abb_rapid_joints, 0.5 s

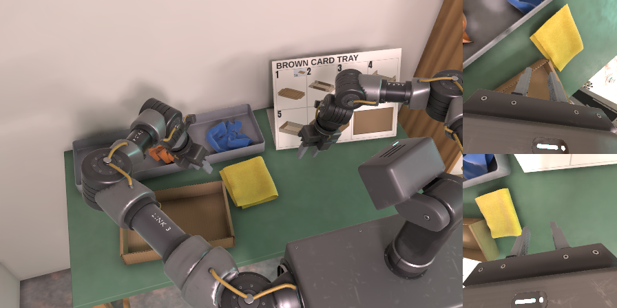R joints 88 20 -97 87 -66 0 -27, 580 -83 112, 9 26 -96, 7 -96 -25, 41. L joints 95 37 -108 82 -59 22 -88, 597 238 139, 0 -39 -92, -73 -63 26, 34. Torso joints 800. Base. Camera -175 339 1203, 59 -14 -79, -26 -96 -2
T_ROB_R: MoveAbsJ [87.9,19.5,-96.9,86.5,-66.3,-0.5,-26.6], vmax, fine, tool0;
T_ROB_R: g_MoveTo 40.8;
T_ROB_L: MoveAbsJ [95.4,36.7,-107.8,81.6,-59.1,22.0,-87.7], vmax, fine, tool0;
T_ROB_L: g_MoveTo 33.8;
Set_torso [800.3];
Set_base [0.0,0.0,0.0];

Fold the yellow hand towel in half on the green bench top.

T_ROB_R: MoveAbsJ [87.9,19.4,-96.9,86.4,-66.4,-0.4,-26.6], vmax, fine, tool0;
T_ROB_L: MoveAbsJ [92.5,30.1,-106.1,76.2,-63.4,16.9,-67.6], vmax, fine, tool0;
T_ROB_L: g_MoveTo 35.3;
